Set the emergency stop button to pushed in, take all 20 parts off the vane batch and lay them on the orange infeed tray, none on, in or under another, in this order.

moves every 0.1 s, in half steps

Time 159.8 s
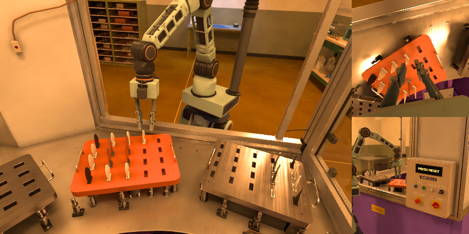C532 R474610407499599487599500489030e521502479

R583462476503510500500
R598484471501510501500
R603496471500512500500
R605496472500512500500
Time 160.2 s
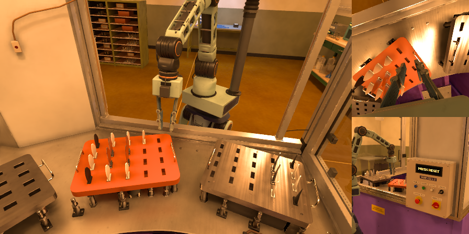C532 R496606401497599488598500480030e530500482

R603494471500512500500
R603496471499512499500
R601496471499512499500
R603494471501512499500
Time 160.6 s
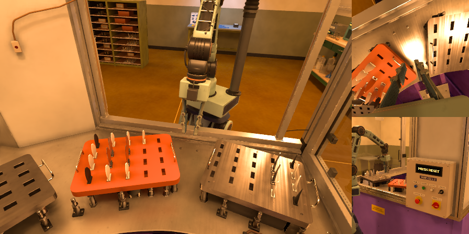C532 R519605395496599488596500471030e536499482

R605494470501512499500
R605496470499512499500
R602496472499512499500
R603494471500512500500
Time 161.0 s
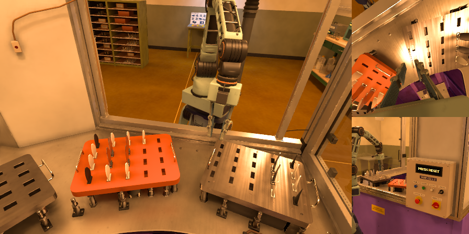C532 R542604388495599489593500462030e541500478

R605494470500512500500
R605496470499512499500
R603496471499512499500
R603494471500512500500
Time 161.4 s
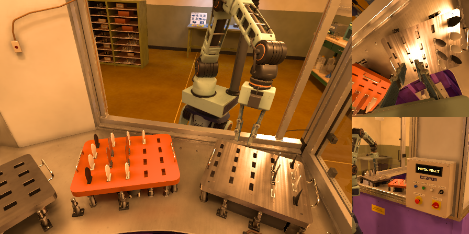C532 R565603382494599490589500454030e547503471

R606494471500512500500
R603496471499512499500
R595502473499510499500e548528467
R583510476499508499500
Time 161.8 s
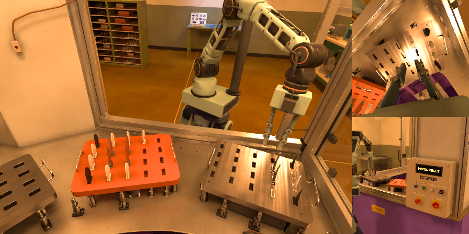C532 R587603376493599490584500446030e557509462

R557518483499506499500
R527520491
R509512498
hold
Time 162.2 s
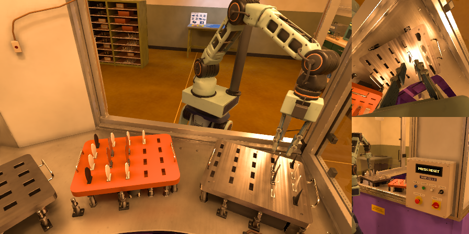C532 R593606374494599490583500444030e562513458

R500500500
hold
R499502499
R499516499
R499534499
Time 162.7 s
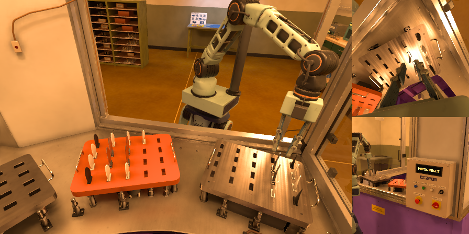C532 R593607374494599490583500445030e562513458

R499548499
R500554500
R500544500
R500528500
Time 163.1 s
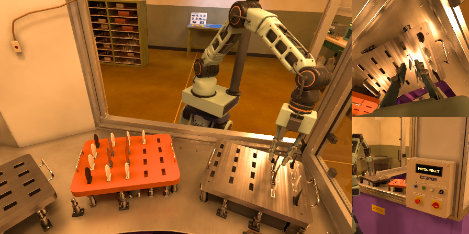C532 R593618374494599490583500444030e563516455

R500512500
hold
hold
R500500500500500500470
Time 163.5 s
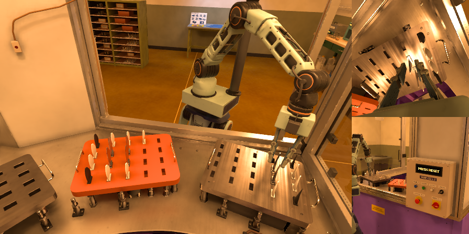C532 R593620374494599490583500444030e563516455

hold
hold
hold
hold
